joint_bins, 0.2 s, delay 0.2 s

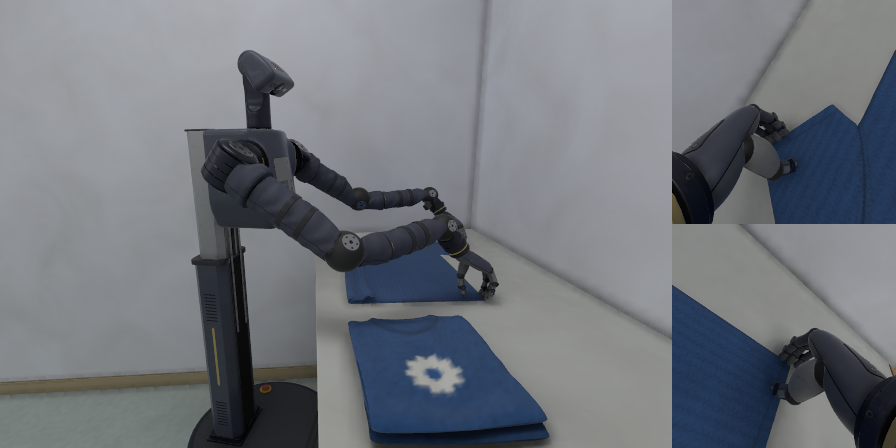R joints 53 4 -55 63 23 -64 34, 671 10 21, 0 0 -100, 97 23 0, 36, tips 15 21 124, 21 73 126, 4 72 125, -13 73 122, -28 75 109. L joints 46 34 -3 43 50 -65 -45, 660 492 21, 0 0 -100, -95 30 0, 36, tips 15 -21 124, 21 -72 126, 4 -73 125, -12 -73 122, -27 -75 109. Torso joints 711. Base. Camera 483 -986 447, -20 95 -23, 98 21 -2

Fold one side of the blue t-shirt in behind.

128 128 128 127 128 130 128 96 128 128 128 128 128 128 128 128 128 128 128 128 128 128 128 129 128 128 125 128 129 126 95 128 128 128 128 128 128 128 128 128 128 128 128 128 128 128 128 128 128 128
